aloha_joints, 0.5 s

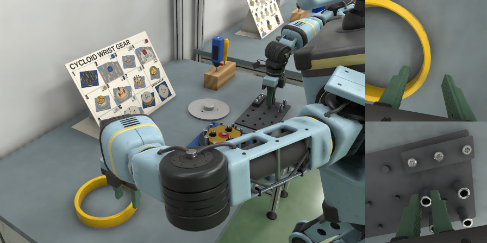R joints 121 67 -122 132 -102 71 -114, 345 -297 40, 0 0 -100, 0 -100 0, 15. L joints 120 70 -113 101 -90 75 -60, 458 431 67, 0 0 -100, -100 0 0, 47. Torso joints 455. Base. Camera 12 855 688, 46 -70 -54, -84 -54 0
[2.092, 1.225, -1.973, 1.768, -1.568, 1.310, -1.040, 0.43, 2.115, 1.168, -2.127, 2.305, -1.784, 1.240, -1.987, 0.14, 0.455, 0.000, 0.000, 0.000]

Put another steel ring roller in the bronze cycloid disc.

[2.091, 1.224, -1.973, 1.765, -1.567, 1.309, -1.042, 0.43, 2.211, 1.160, -2.030, 2.333, -1.630, 1.352, -1.986, 0.00, 0.455, 0.000, 0.000, 0.000]
